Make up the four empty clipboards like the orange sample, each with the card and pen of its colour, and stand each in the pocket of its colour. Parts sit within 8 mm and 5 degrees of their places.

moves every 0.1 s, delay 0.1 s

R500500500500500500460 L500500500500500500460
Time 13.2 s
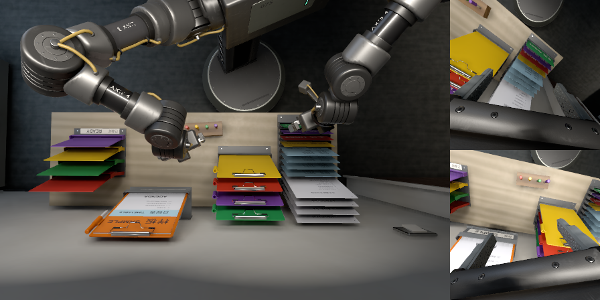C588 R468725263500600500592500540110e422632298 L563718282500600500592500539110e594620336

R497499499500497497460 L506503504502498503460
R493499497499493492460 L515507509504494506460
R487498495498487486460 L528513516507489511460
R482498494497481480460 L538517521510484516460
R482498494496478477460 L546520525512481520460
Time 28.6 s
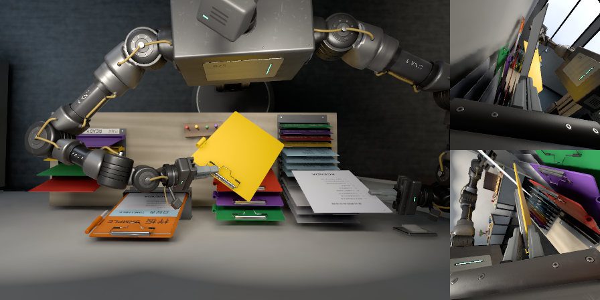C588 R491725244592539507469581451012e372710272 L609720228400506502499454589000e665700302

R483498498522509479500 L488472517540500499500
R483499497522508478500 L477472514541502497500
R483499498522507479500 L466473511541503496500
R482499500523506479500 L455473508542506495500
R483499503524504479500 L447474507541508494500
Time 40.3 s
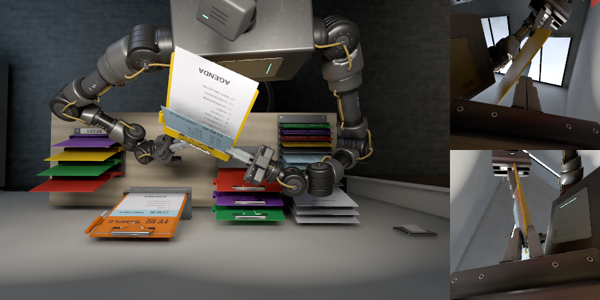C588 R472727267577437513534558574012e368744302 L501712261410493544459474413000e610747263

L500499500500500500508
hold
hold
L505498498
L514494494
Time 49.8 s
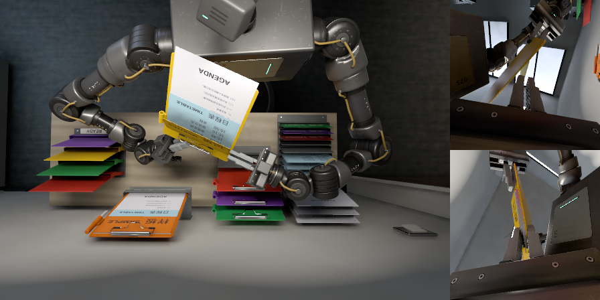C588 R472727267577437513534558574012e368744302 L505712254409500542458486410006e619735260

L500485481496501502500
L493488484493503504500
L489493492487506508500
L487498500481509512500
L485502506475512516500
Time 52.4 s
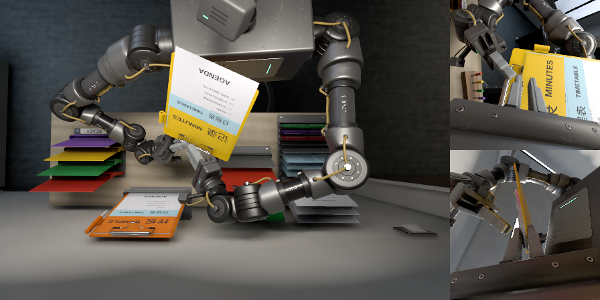C588 R472727267577437513534558574012e368744302 L474716261452546575529428563012e572675245

L507512513
L506511511
L504507507
hold
hold
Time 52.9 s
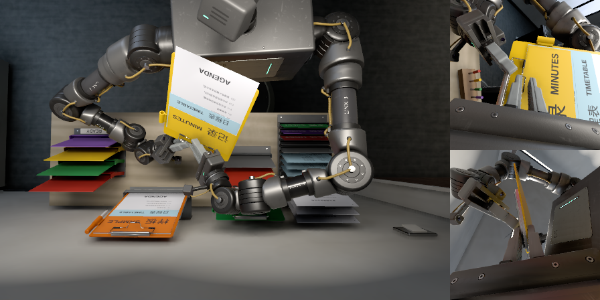C588 R472727267577437513534558574012e368744302 L476721266451546575529428563012e575678244

L500500501500500500488
hold
hold
hold
L500499499
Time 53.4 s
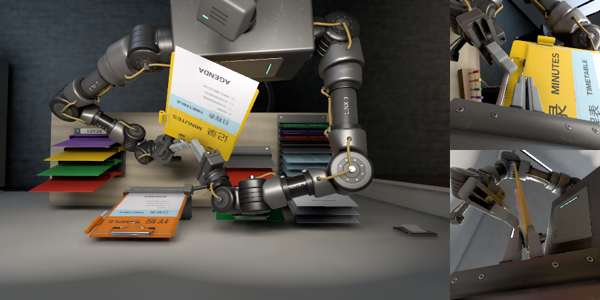C588 R472727267577437514534558574012e368744301 L476721266451546575529428563003e575678244

L498498495
L495497490
L494496487
L492496484
L492495482
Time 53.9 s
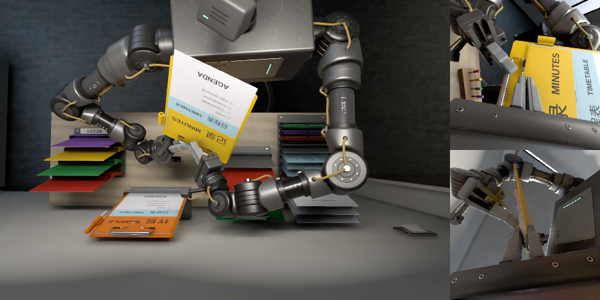C588 R471727266576436510537555574012e368745302 L474720263454545577530427561003e571677244

L493494481
L495495485499496502500
hold
hold
R505500508498496502500
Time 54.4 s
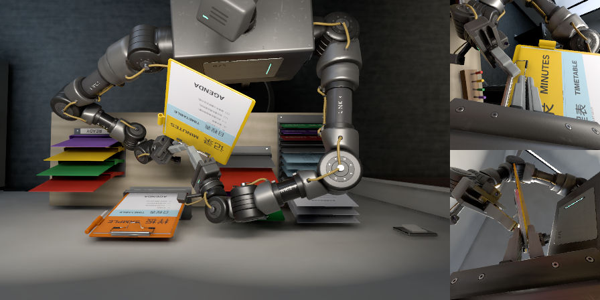C588 R471727265576435509538555574012e369745303 L473720261454545577529426561003e569677245

L499497495
L501498500
L503499504
R504500506 L504500506
L504500506
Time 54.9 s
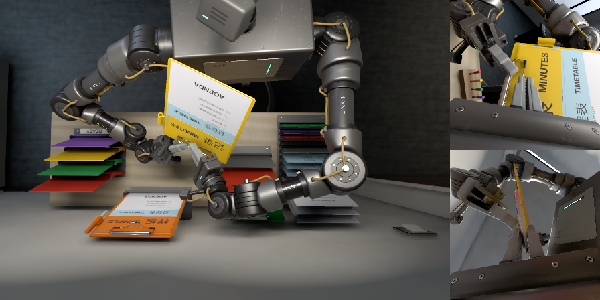C588 R471727267576436511536556575012e368745302 L475720265452545575529427562003e573678244

L504501506500498500510
L503500504500500500500
L501500503
hold
L500500501
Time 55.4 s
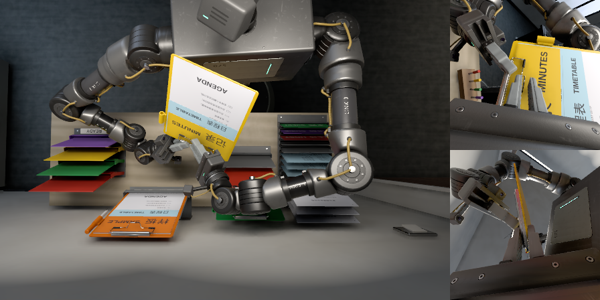C588 R472727267577437513534557574012e368744302 L476721266451545575529428563013e575678244

hold
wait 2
L497492493
L495485487501499499510
L499484487506496497500
L507488491511493494500
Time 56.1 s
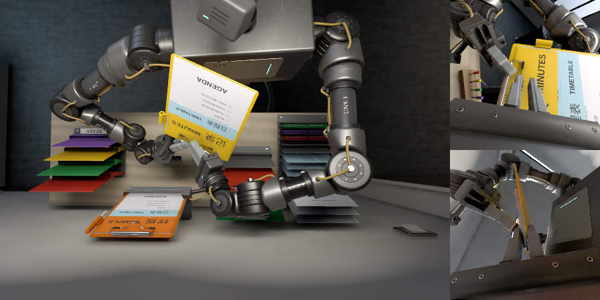C588 R472727267577437513534557574012e368744302 L474717263451545575528427562018e573677244

L518490494518490491500
L525490496524487488500
L531490497529484486500
L533489497532482484500e551544503
L534488497533481483500
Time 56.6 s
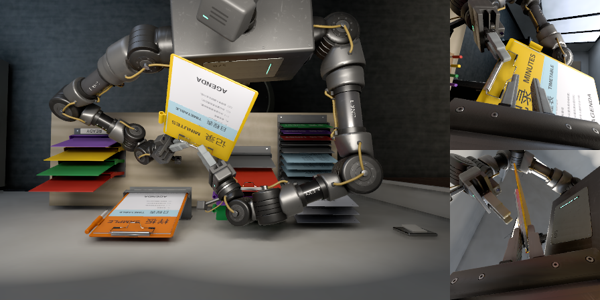C588 R472727267577437513534557574012e368744302 L485712260441526577500405532023e592693243

L534488497534481483500
L534489497534481483500
L533489496534481483500
L533489496534481483500
L533489497533482483500
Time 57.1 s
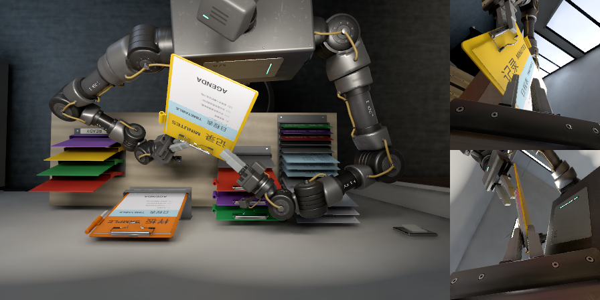C588 R472727267577437513534557574012e368744302 L504705258420504559469412464023e617715253

L529490499530484485500
L524492502525486487500
L515497510519490491500
L508500518512494494500
L501503524506497497500e511505510
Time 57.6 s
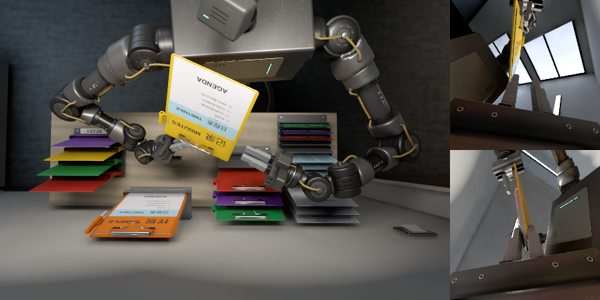C588 R472727267577437513534557574012e368744302 L514703260409502542466440428023e632722264

L496503525e505503505
L490503520e497504499
L484501513
L480501509
L479501508
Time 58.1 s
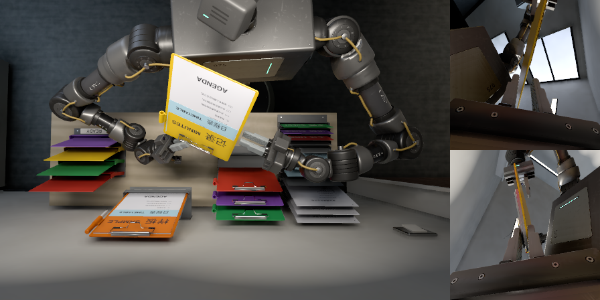C588 R472727267577437513534557574012e368744302 L510704269409502540466443426023e630724263

L481500508
L484500508500500500478
R501499501 L491500505
hold
hold
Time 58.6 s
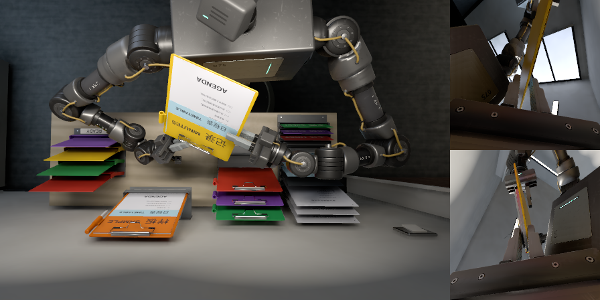C588 R472727267577437513534557574012e368744302 L502704273409502541466443426005e624725259

hold
hold
L500500501
hold
hold
hold
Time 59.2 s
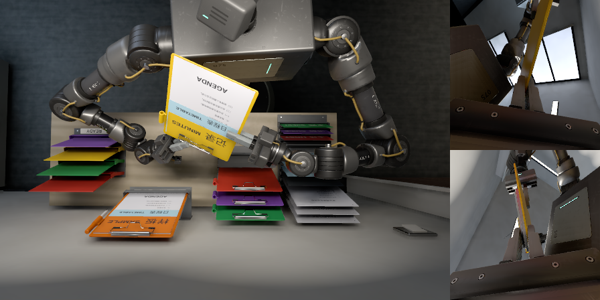C588 R472727267577437513534557574012e368744302 L502704273409502540466443426003e625725260

R500499500500500500514
hold
hold
hold
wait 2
R494504500
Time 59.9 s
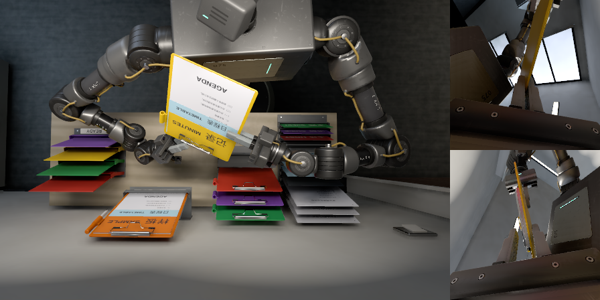C588 R472727267577437513534557574026e368744302 L502704273409503541465443426003e625725259

R483512500
R473519500500500501500
R468523500500499501500
R473527503501497505500
R484533508503494511500 L500499500
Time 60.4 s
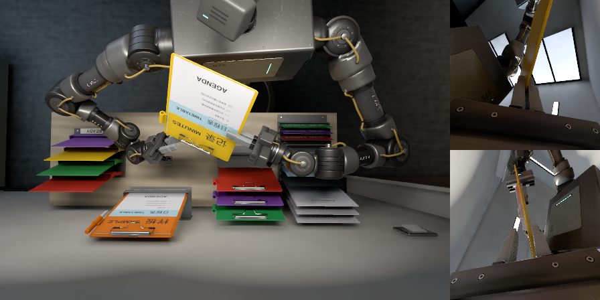C588 R460737267578440514531558575026e365741307 L502704273409503541465443426003e625725259

R495540513505490519500
R502549519507486526500
R505553522506484532496 L499501495497500503500
R507550523504483536500 L495504487491499505500
R509542521501483540500 L490509476484497508500
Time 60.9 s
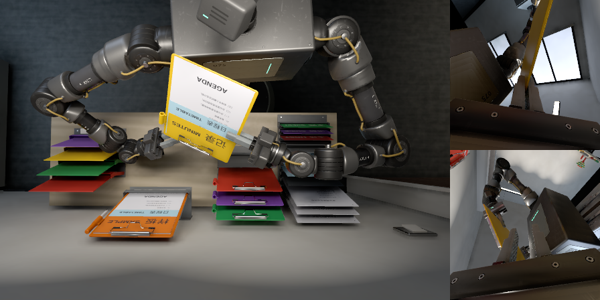C588 R460760276593476529488554583022e361728301 L501705271408503540467438429003e624725259

R511533519497483542500 L487512467477496510500
R512524517494484542500 L489513464473496512500
R513517515491485541500e511483465 L496511467471496513500
R513512513490485540500e519485455 L506506474470496513500
R512509510490485539500 L518500482470496512500
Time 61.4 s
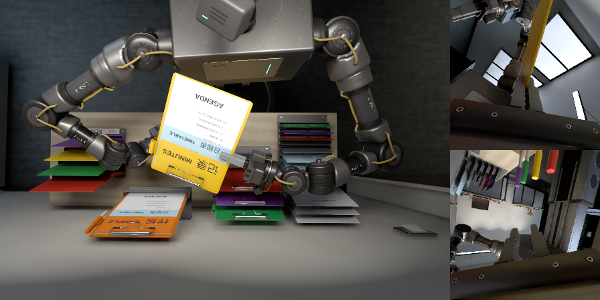C588 R466772285575542551435532569022e365719286 L497711255406502533486408465003e621726258

R510509509490486537500 L529494490470497512500
R508512507491488533500 L538491497471498511500e533491519
R506518505493491525500 L537490501475499510500e533490520
R504526503495494516500 L529490503481499508500e525493517
R501531502498497508500 L517493503488499505500
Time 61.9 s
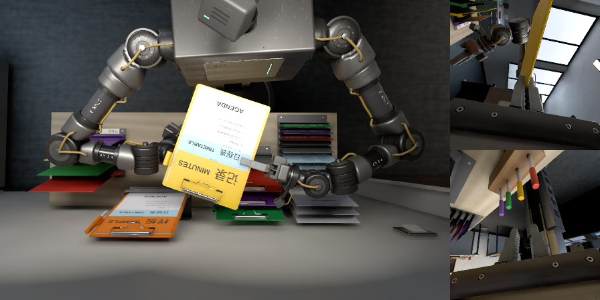C588 R470780287535578553415502553022e385718260 L514707252404500530503401510003e635721266

R498532502499499503500
R498525501 L500499501
hold
R501503500
hold
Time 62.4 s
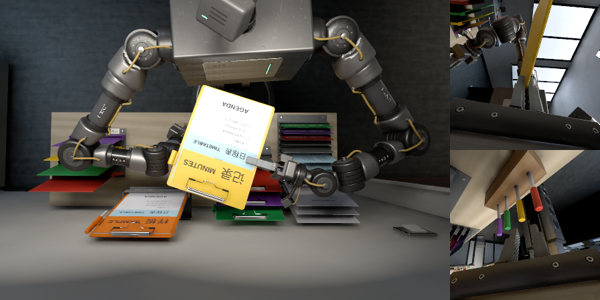C588 R469790288532579552415500552022e388724260 L515707253404501529504401515003e637721267

hold
hold
hold
R500511500500498500500
R501522499499497500500 L500499500
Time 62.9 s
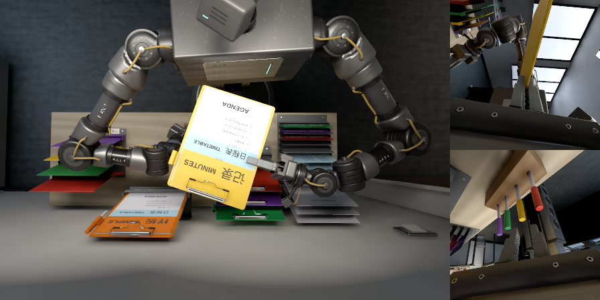C588 R470793288531579553414500551022e388725259 L515707253404501529504401515003e637721267

R501528499499496500500
R500526499498496500478
R499516500
R499506500
hold
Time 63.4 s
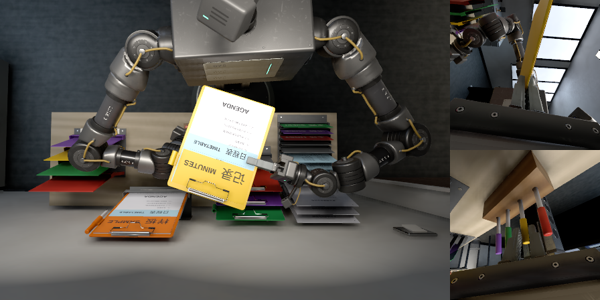C588 R469801287529580553412501547011e391730260 L515707252404501529504401515003e637721267

R500498500500500500500
R501486500
R501472500
R500460500e495472493
R498455501501501499500 L499500501499500501500
